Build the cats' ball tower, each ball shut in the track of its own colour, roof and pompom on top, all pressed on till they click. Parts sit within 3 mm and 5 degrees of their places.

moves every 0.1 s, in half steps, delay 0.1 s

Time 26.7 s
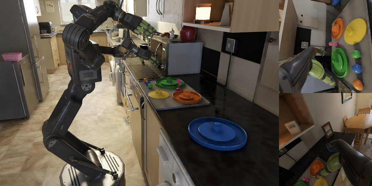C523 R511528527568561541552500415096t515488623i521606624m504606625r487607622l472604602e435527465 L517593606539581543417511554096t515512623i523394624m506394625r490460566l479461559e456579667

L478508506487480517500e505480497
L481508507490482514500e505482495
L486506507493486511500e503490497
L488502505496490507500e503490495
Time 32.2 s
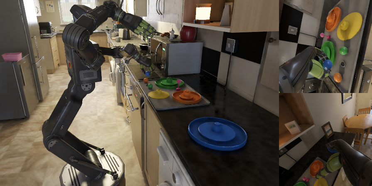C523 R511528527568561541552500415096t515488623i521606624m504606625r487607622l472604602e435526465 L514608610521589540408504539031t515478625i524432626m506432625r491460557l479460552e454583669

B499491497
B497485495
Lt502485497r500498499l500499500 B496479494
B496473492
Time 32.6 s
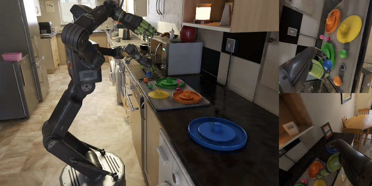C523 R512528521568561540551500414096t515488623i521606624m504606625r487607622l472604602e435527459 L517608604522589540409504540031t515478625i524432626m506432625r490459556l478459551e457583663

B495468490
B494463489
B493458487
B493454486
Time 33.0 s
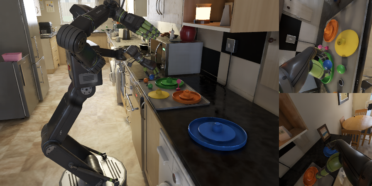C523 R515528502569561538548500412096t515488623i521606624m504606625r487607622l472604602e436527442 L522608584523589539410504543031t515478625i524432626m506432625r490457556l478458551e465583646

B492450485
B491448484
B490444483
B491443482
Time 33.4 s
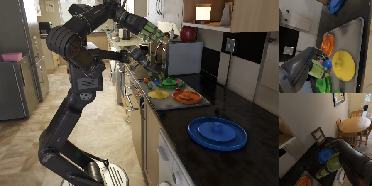C523 R518528473571561534544500410096t515488623i521606624m504606625r487607622l472604602e436527418 L529608555525589538412504548031t515478625i524432626m506432625r490457556l478458551e475583620

B491442482
B490441482
B490441482
B490441482
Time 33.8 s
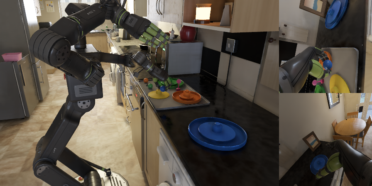C523 R519528442573561530539500408096t515488623i521606624m504606625r487607622l472604602e435527392 L535608523527589537415504552031t515478625i524432626m506432625r490457556l478458551e484583591

B490443483
Lt503485497 B491445483
B492449484
B492452485
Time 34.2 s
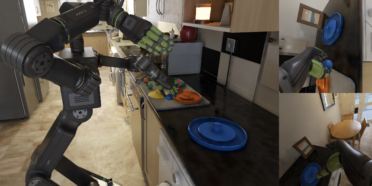C523 R519528415574561527534500406096t515488623i521606624m504606625r487607622l472604602e433526373 L539608496529589536417504556031t516478625i524432626m506432625r490457556l478458551e490583570

B492455486
B493459487
B494463489
B495469491
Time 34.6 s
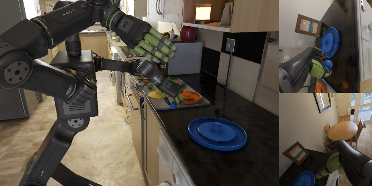C523 R518528390575561524530500405096t515488623i521606624m504606625r487607622l472604602e429526348 L541608469530589534420504560031t516478625i524431626m506432625r490457556l478458551e497583542

B496475492
B497481494
B498487496
B499493498
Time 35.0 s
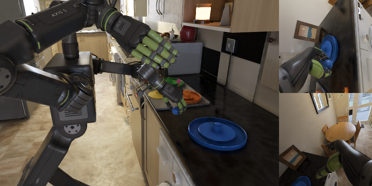C523 R517528380576561522528500404096t515488623i521606624m504606625r487607622l472604602e428526341 L542608459531589534421504561031t516478625i524431626m506432625r490457556l478458551e498583533

hold
hold
L499498502
hold
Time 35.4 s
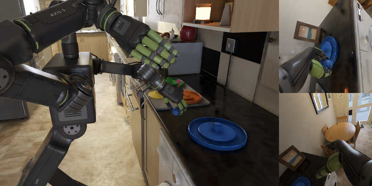C523 R517528379576561522528500404096t515488623i521606624m504606625r487607622l472604602e427526339 L542608458531589533421504561031t516478625i524431626m506432625r490457556l478458551e499583531

hold
hold
hold
hold
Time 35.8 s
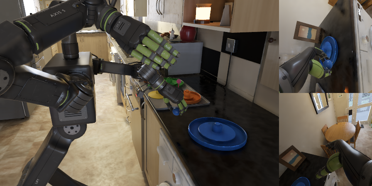C523 R517528379576561522528500404096t515488623i521606624m504606625r487607622l472604602e427527338 L542608458531589534421504562031t516478625i524431626m506432625r490457556l478458551e499583531

L518498486501510498500
L537500471503522497500t501485497
L540502465503528495500t501484497i499510498
L537504469503532495500t501482496i499511497m500506498
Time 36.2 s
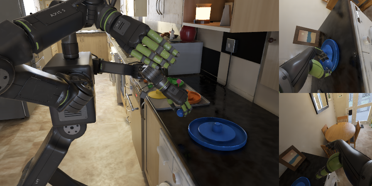C523 R517528379576561522528500404096t515488623i521606624m504606625r487607622l472604602e427526338 L549608452537588531430504571031t516478625i524432626m506432625r490457556l478458551e500582528

L534508472502534494500t501481495i498512497m500507498
L534512474502534492500
L534520474504532493500i498511497
L533528471503530495500
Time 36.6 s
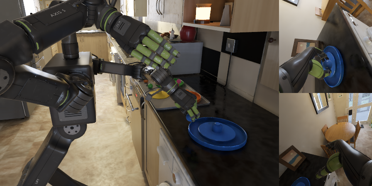C523 R517528379576561522528500404096t515488623i521606624m504606625r487607622l472604602e427526338 L557611446548585523450505586031t515478624i524432626m507432625r490457556l478458551e500583527

L529532477501522496500
L521528483499512498500
L508518492
hold
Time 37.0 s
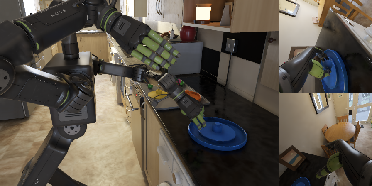C523 R517528379576561522528500404096t515488623i521606624m504606625r487607622l472604602e427526338 L563617441551584518460505591031t515478624i524432626m507432625r490457556l478458551e500585524

hold
hold
hold
hold
L500518500
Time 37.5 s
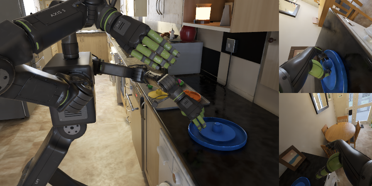C523 R517528379576561522528500404096t515488623i521606624m504606625r487607622l472604602e427526338 L562617442551584518460505591031t515478624i524432626m507432625r490457556l478458551e500585524

L498540499
L498544499501502498500
L498536501
L499520502500500500500
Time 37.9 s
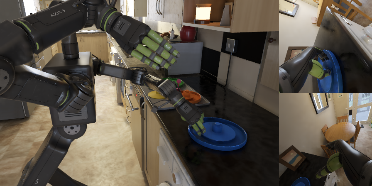C523 R517528379576561522528500404096t515488623i521606624m504606625r487607622l472604602e427526338 L563625441552583518460505592031t515478624i524432626m507432625r490457556l478458551e498590524

hold
Lt504481496m499507498
hold
Lt503486497i499508498m500505498
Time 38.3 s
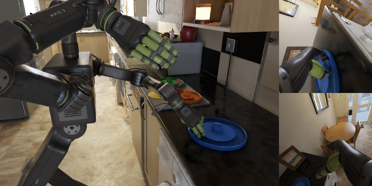C523 R517528379576561522528500404096t515488623i521606624m504606625r487607622l472604602e427526338 L563627441552584518460505592031t515478624i524432626m506433625r490457556l478458551e498591524

L498500501t500495499i500503499m500501499
L498502501t499501500i500499500m501498500
L499500502t499503500i500497500m500496500
L501496502t500505500i500495500m500495500
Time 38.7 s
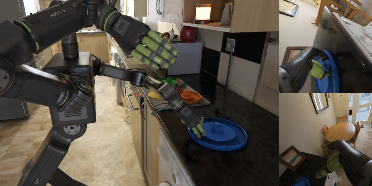C523 R517528379576561522528500404096t515488623i521606624m504606625r487607622l472604602e427526338 L563627441552584518460505592034t515480624i524431626m506431625r490457556l478458551e498591524

L501490502t500513499i500484499m500485500r500500503l501502502
L500484506t500509500i499487500m500488501r500501504l501502505e503488503
L499474520t500505500i499492500m500492500r500502507l500501504e504480518
L495462540500498500500r500501504l500501503
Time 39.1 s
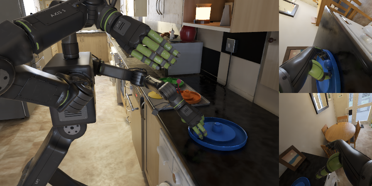C523 R517528379576561522528500404096t515488623i521606624m504606625r487607622l472604602e427526338 L563626442552584518460505592056t515490624i524418625m506419625r490458558l479460553e499590524

L495450563500494500500r500499503l500500502
L495446579500488500500r500500502
L495446588500486500500r500500502l500500502
R498498501 L494450592500484500500
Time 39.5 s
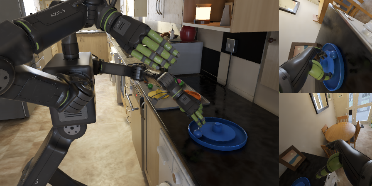C523 R517528379576561522528500404096t515488623i521606624m504606625r487607622l472604602e427526338 L562615456551584521455505589058t515490624i524417626m506417625r490459564l478460557e497584538

L495454596500482500500r500500502l500500502
L495458596499480502500r500501501
L496464598499480502500r500501501l501500501e474472557
L496468600500480500500r500501501
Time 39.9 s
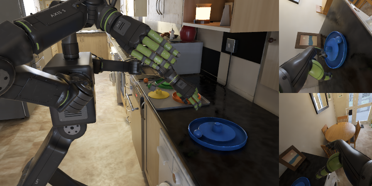C523 R517528379576561522528500404096t515488623i521606624m504606625r487607622l472604602e427527338 L561605477547584527443505582058t515490624i524417626m506417625r490459565l478460559e491579552

L494472600500478500500
L493474602502478501500
L495476602502478501500
L495480602500478500500
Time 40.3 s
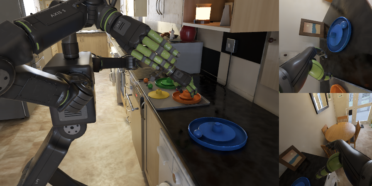C523 R517528379576561522528500404096t515488623i521606624m504606625r487607622l472604602e428527338 L560600500542584535431505572058t515490624i524417626m506417625r490460566l479461559e483576564

L495484604499476502500
L495486604499476502500
L497488603500476500500
L497490605500476500500e460488535
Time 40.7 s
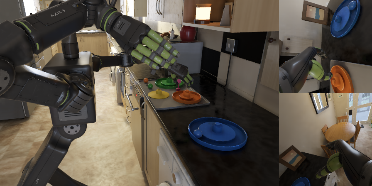C523 R517528379576561522528500404096t515488623i521606624m504606625r487607622l472604602e428527338 L559596523535584541419505558058t515490624i524417626m506417625r490460566l479461559e474575573

L495494604500476500500e461488531
L495496604500476500500e459492530
L495500604500478500500
L495502602500480500500
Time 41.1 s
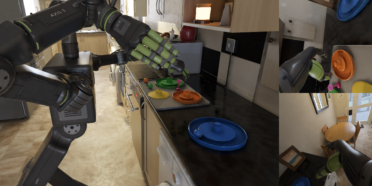C523 R517528379576561522528500404096t515488623i521606624m504606625r487607622l472604602e427527338 L558596546527584546410505543058t515490624i524417626m506417625r490460566l479461559e465573580

L497502603500480500500
L497506605502478501500
L495510602500480500500
L496514600500482500500
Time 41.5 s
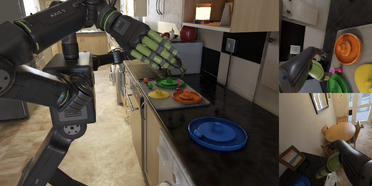C523 R517528379576561522528500404096t515488623i521606624m504606625r487607622l472604602e427527338 L557597569519584550404505528058t515490624i524417626m506417625r490460566l479461559e458574583

L495518602500482500500
L496520600501484498500e479500509
L496526598502486499500e481500507
L495530596502488501500
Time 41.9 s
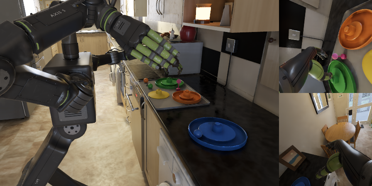C523 R517527379576561522528500404096t515488623i521606624m504606625r487607622l472604602e427527338 L556601591513585552401505516058t515490624i524417626m506417625r490460566l479461559e453574585

L495538594
L495538588
L496536569
L497528549
